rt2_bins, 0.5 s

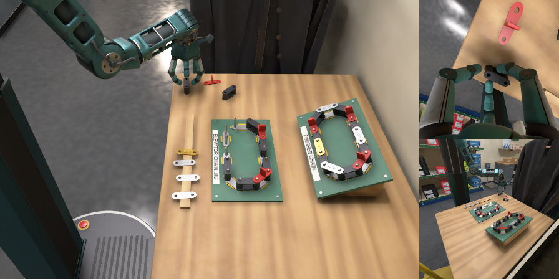R 376 338 29, -1 0 -100, 0 -100 0, 34, tips 0 -25 152, 22 13 153, -22 13 152. Base. Camera 398 -681 752, 4 71 -70, 100 -5 1

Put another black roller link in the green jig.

0 128 128 122 128 128 128 197 128 128 128 128 128 128 128 128 128 128 128 128
